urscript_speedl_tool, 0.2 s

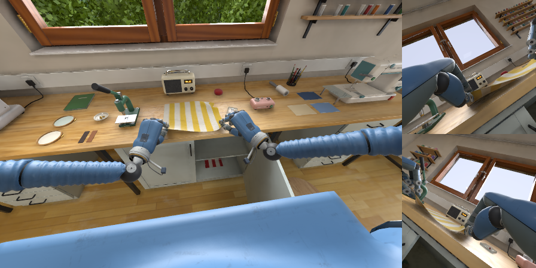R 134 543 606, -46 57 68, -32 -82 47, 0, tips 26 64 198, 32 84 201, 11 72 101, -19 69 90. L -205 539 563, 14 57 81, -10 82 -56, 0, tips 25 -62 198, 30 -84 201, 11 -72 102, -18 -69 90. Head -8 46. Camera 1414, 0 72 69, 100 0 0

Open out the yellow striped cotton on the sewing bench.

speedl(in_tool([0.017, -0.035, -0.017, 0.00, 0.00, 0.00]), a=5) # right
rq_move(255) # right
set_thumb([0.000, 0.000, 0.000]) # right
set_index([0.000, 0.000, 0.000]) # right
set_middle([0.000, 0.000, 0.000]) # right
set_ring([0.000, 0.000, 0.000]) # right
speedl(in_tool([0.014, 0.036, -0.020, 0.00, 0.00, 0.00]), a=5) # left
rq_move(255) # left
set_thumb([0.000, 0.000, 0.000]) # left
set_index([0.000, 0.000, 0.000]) # left
set_middle([0.000, 0.000, 0.000]) # left
set_ring([0.000, 0.000, 0.000]) # left
set_head([0.00, 0.00])
